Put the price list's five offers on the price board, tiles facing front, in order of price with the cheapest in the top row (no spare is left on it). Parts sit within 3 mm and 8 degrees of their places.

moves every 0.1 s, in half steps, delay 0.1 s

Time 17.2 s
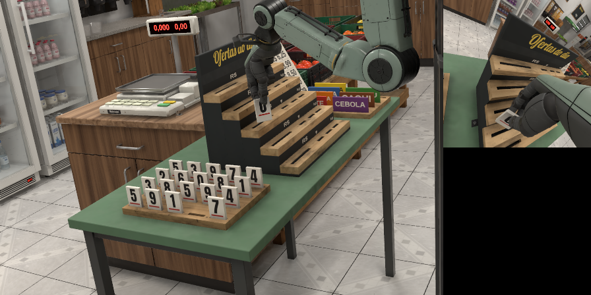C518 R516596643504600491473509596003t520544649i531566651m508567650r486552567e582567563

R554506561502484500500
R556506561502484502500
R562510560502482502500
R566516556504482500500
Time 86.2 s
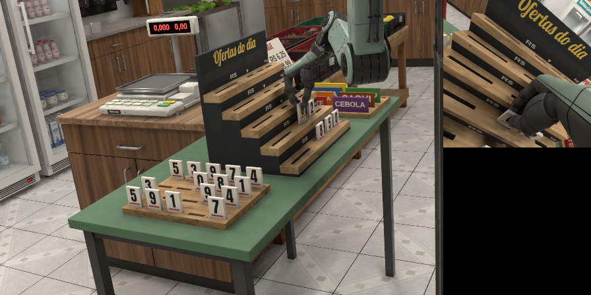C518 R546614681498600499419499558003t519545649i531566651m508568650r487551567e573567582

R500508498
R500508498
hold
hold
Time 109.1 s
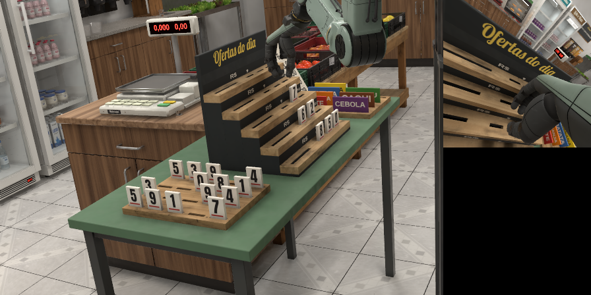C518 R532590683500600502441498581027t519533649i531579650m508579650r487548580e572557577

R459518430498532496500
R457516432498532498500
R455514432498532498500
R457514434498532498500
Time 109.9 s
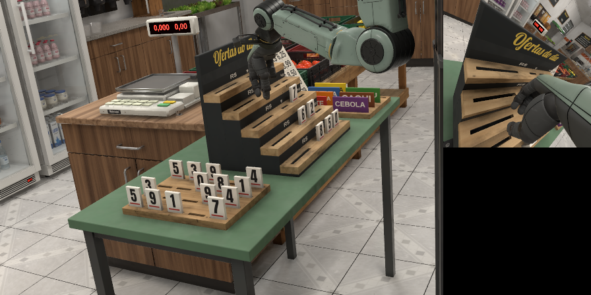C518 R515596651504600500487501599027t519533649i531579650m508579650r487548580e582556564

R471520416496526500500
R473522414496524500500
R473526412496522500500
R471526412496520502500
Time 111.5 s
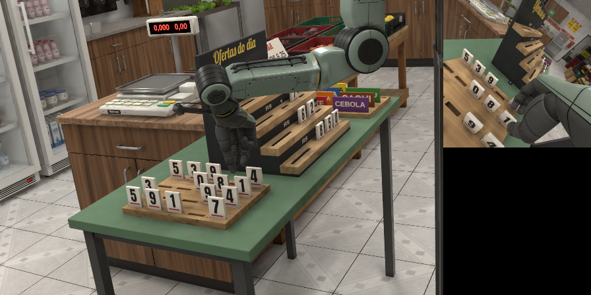C518 R490622581499600501539499592027t519533649i531579650m508579650r487548580e563556569

R478520466498516500500
R488514479498514498500
R493508491498510498500
R496506496498508500500
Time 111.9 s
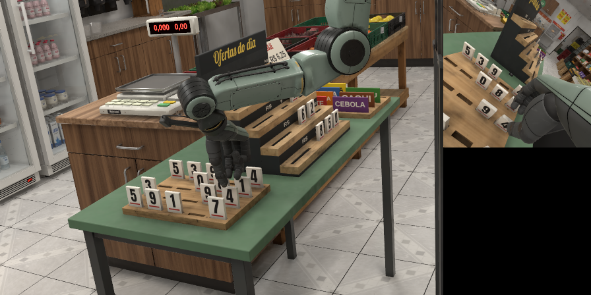C518 R486625574500600501549500587027t519533649i531579650m508579650r487548580e556555567

hold
hold
R502504500
R502510500
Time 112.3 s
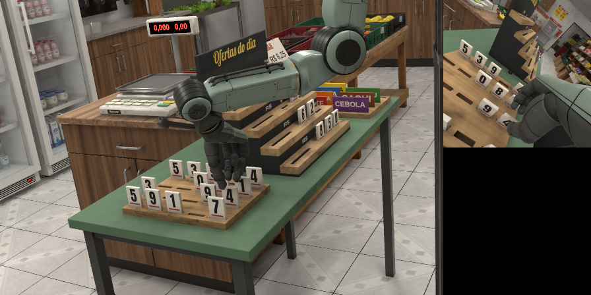C518 R485626574499600500552500586027t519533649i531579650m508579650r487548580e555555567

R502514500
R502516500
R502516500
R502516500502500498500
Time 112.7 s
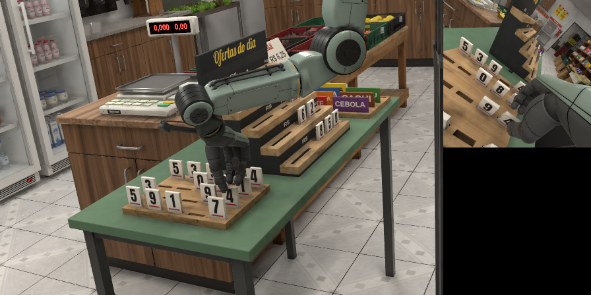C518 R486629574499600500552500586027t519533649i531579650m508579650r487548580e555555566

R502514500
R502510500
hold
hold
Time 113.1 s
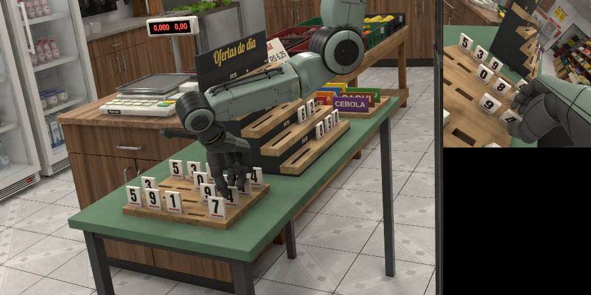C518 R486632574500600501552499586027t519533649i531579650m508579650r487548580e554555566

hold
Rt500504500i500496500m500495499
Rt500506500i500494500m500494499
Ri500494500m500494500
Rt500505500i500494500m500495500
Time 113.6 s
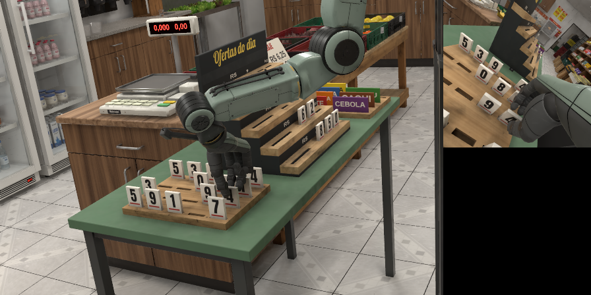C518 R486632574500600501552499586018t519537649i531575650m508575650r487548580e554555566

Rt500504500i500494500m500495500
Rt500504500i500494500m500495500
Rt500504500i500494500m500495500
Rt500504500i500494500m500495500
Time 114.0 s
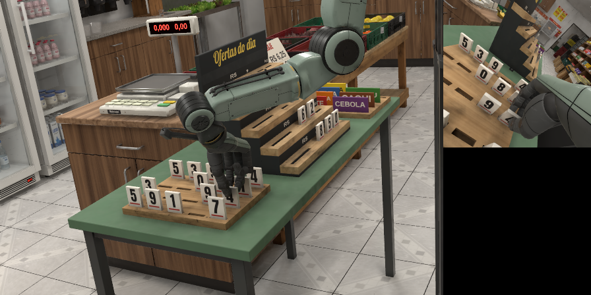C518 R486632574500600501552499586007t519542649i531568650m508569650r487548580e554555566

Rt500499500i500498500m500495500
Rt501505499i499497499m500499499
Rt501511497i499496498m500498498r500500497
R500502500t502516495i498494497m500497497r500500496
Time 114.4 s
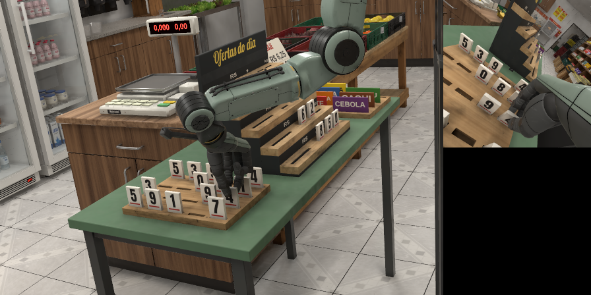C518 R486632574500600501552499586005t519542649i531565651m508566650r487548580e554555566

Rt501514495m500495497
Ri498492497m499493497r500500496
hold
Rr500500497
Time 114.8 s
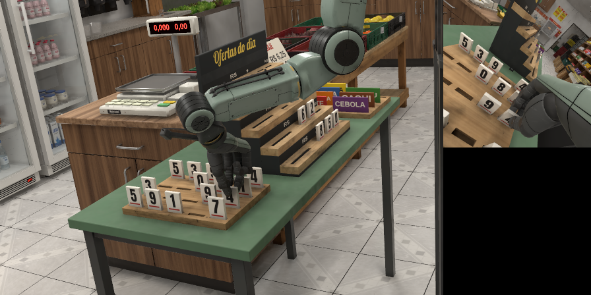C518 R486632574500600501552499586003t519544648i530566650m508566650r487548574e554555566

Rr500501497
hold
Rr500501497
R500496500
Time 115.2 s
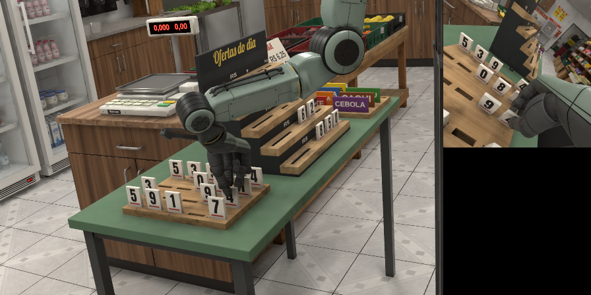C518 R486632574500600501552499586003t519543648i530565650m507566650r487549571e554555566

R500490500r500501498
R500486502
R500484502m500494498r500502498
R502486500500498500500
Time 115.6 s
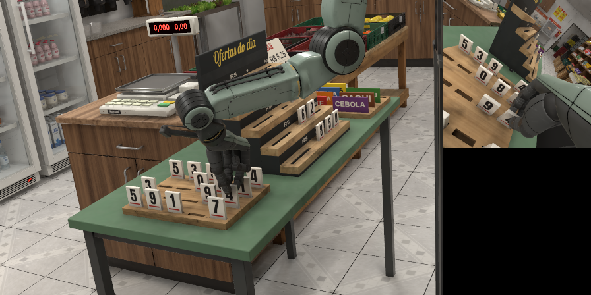C518 R486630574500600501552499586003t519543648i530565650m507566650r487550569e555555566

R500488500500494500500
R500488504500488500500
R501480510498484500500
R502470518498482500500
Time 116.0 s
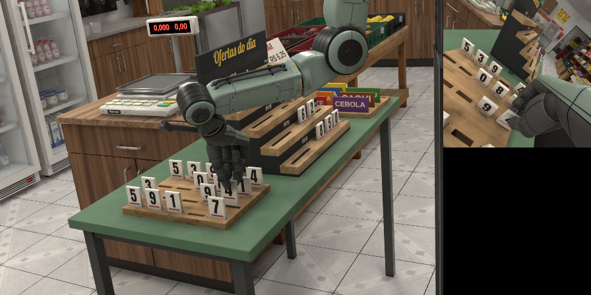C518 R486627575500600500546500589003t519543648i530565650m508566650r487551567e558556567

R503458530498480502500
R504448544498478502500
R508444556498476500500
R511446565498474500500
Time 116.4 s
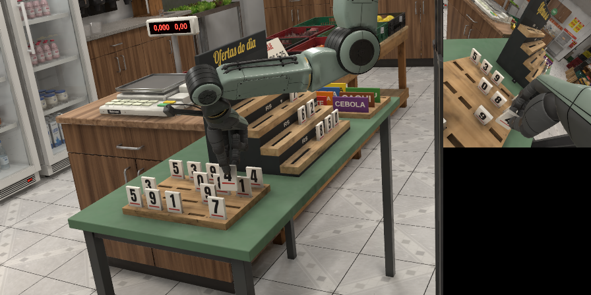C518 R487617582499600498531502595003t519543648i530565650m508566650r487552567e567557570

R513452573498476500500
R520462578498478498500
R525468584500478498500
R525472586502478500500
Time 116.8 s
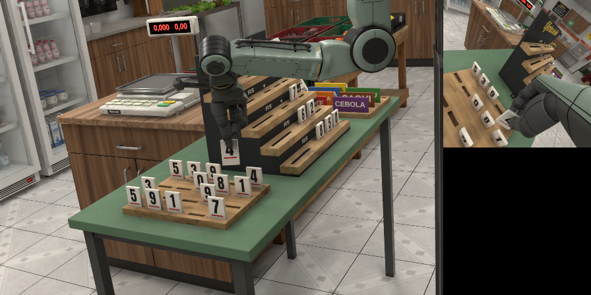C518 R491607599501600495513505599003t519543648i530565650m508566650r487551567e576557571

R525476586502478500500
R527478586502480498500
R529480584502480500500
R533480583502478500500
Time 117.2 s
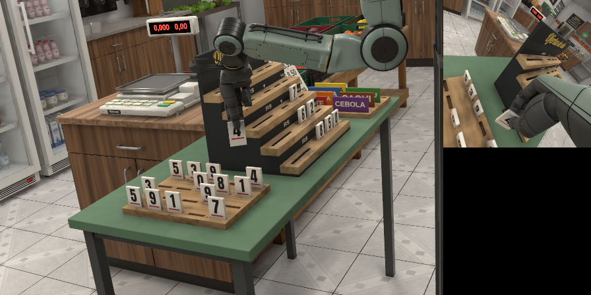C518 R496601618503600494497506600003t519544648i530565650m508566650r487552567e582556569

R535482583502478500500
R534484581502476500500
R536484579504476500500
R538486575504474502500
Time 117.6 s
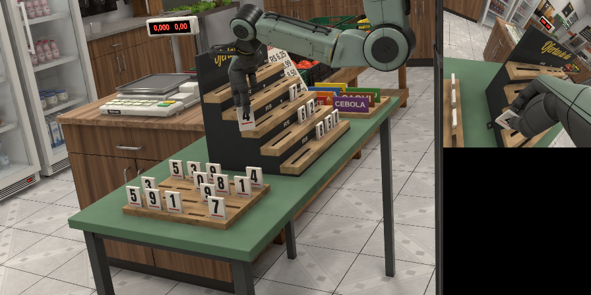C518 R504597636504600495479506598003t519544648i530565650m508566650r487551567e583556565

R537492571504474502500
R539496570504474502500
R541500570504472504500
R541502570502472504500i499493498m500493496
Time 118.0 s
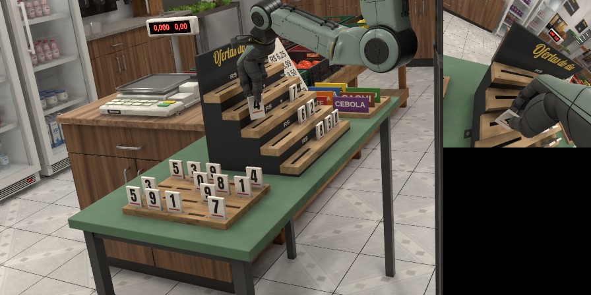C518 R512595652504600497459504591003t519544648i530565650m508566650r487551567e580556563

R541504570502472504500
R543506570504472504500
R543506570504470504500
R546508572502470504500
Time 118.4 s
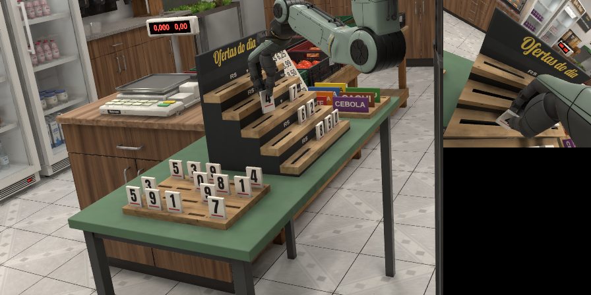C518 R521597667501600499440501580003t519543648i531565650m509566650r487551567e574557569

R543506568502470504500
R537504563502472504500
R530504553502476504500
R524506542500480502500
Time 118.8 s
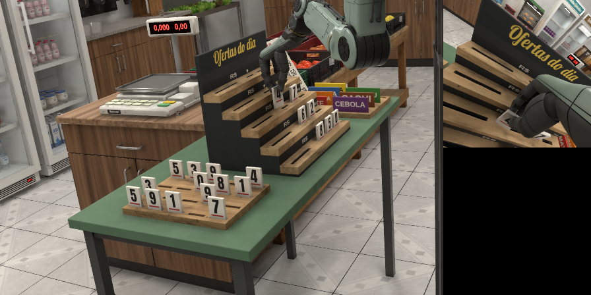C518 R530598682497600501424497565003t519543648i531565650m509566650r487551567e572556583

R517506530500484500500
R512506521500488500500
R507506511500492500500
R505504506502494500500
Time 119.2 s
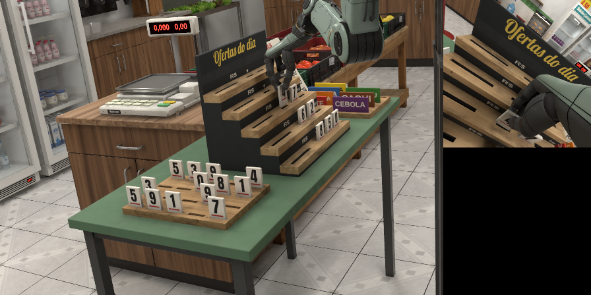C518 R533599688496600500417497555003t519543648i531565650m509566650r487551567e572555590

hold
R500500500500498500500
hold
hold
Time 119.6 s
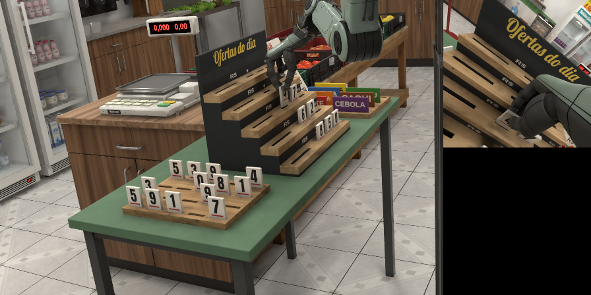C518 R534600688496600500415497553003t519543648i531565650m509566650r487551567e572555591

R500502500
R500504502500502502500
hold
R500502502
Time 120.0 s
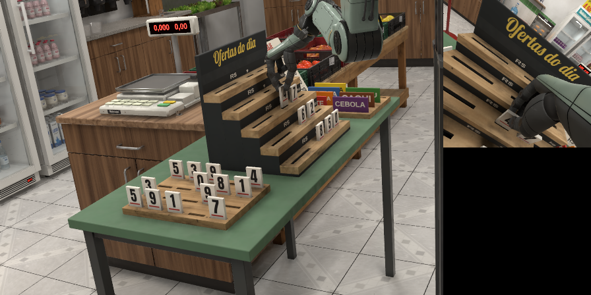C518 R533600689495600500416496554003t519543648i531565650m509566650r487551567e572555590

hold
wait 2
R500500498502502500500
Rt502513496
R500502496
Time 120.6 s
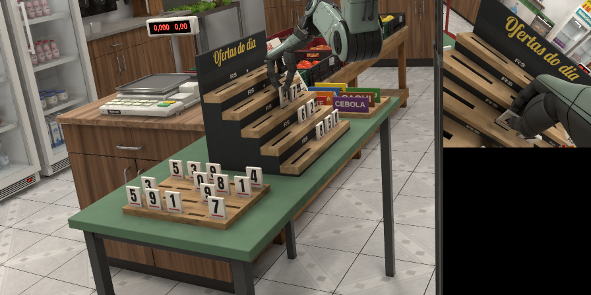C518 R533601689495600501416495555003t519543648i531565650m509566650r487551567e572555590

R500504498
R500506500
R500506502
R500506502
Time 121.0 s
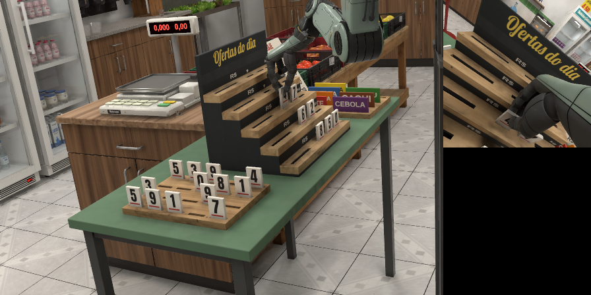C518 R533602689495600501416495555003t520543648i531565650m509566650r487551567e572555590

R500506500
R500504500
R500502500
hold
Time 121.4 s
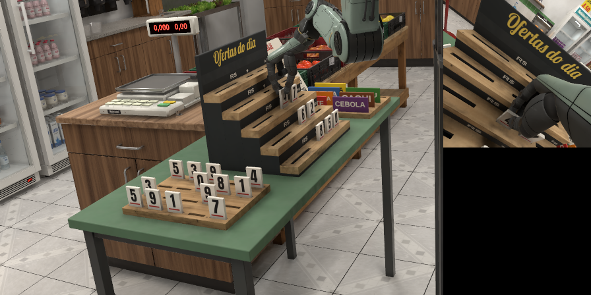C518 R533603689495600501416495555003t520543648i531565650m509566650r487551567e572555590

hold
Rt501507499i499497499m499497499
Rt501500500i500499500m500499500
Rt500499500i500501500m500501500
hold
